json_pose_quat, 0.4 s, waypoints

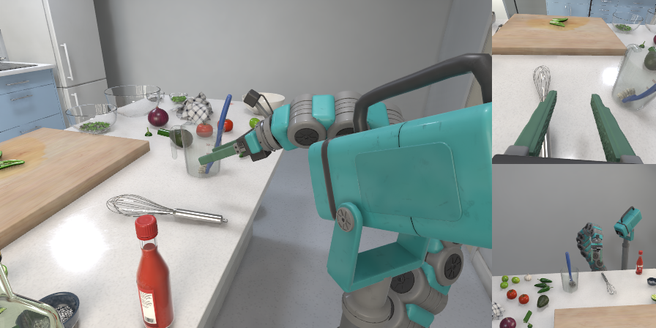R 373 185 1052, 70 54 -46, 61 -79 -2, 50. Camera -230 435 1332, 79 -44 -42, -48 -88 2
{"arm": {"position": [0.373, 0.185, 1.052], "rotation": [0.173, -0.811, -0.270, -0.489], "gripper": 0.050}}

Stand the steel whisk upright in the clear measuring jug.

{"arm": {"position": [0.359, 0.249, 0.997], "rotation": [0.203, -0.798, -0.372, -0.428]}}
